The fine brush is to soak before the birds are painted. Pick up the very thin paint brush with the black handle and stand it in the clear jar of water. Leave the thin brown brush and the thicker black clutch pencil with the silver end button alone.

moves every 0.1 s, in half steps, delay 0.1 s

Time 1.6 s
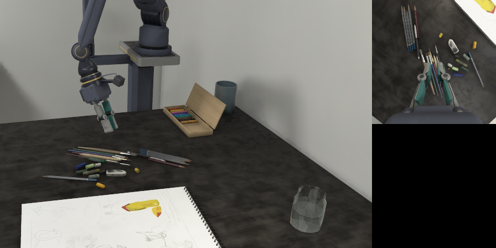C523 R450634547540590486462502408012e449515585

R522552472493472492500
R513532483496482495500
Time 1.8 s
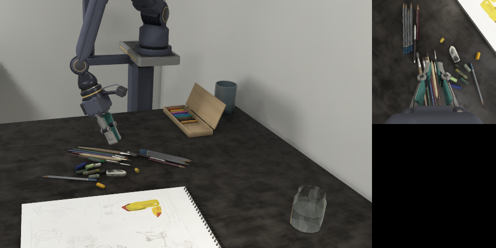C523 R453641543546588489474501403012e447523581

R507516489497490497500
R504510494
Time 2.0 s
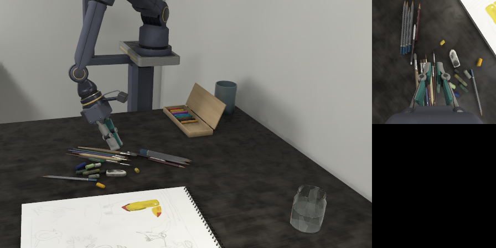C523 R454644542548587490479501402012e446528578

R501506497500498500500
hold
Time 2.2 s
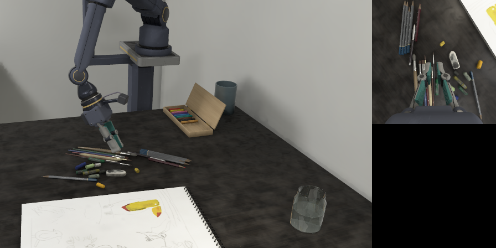C523 R454645541548587490480500402012e445529578

hold
R502502499
R512516498
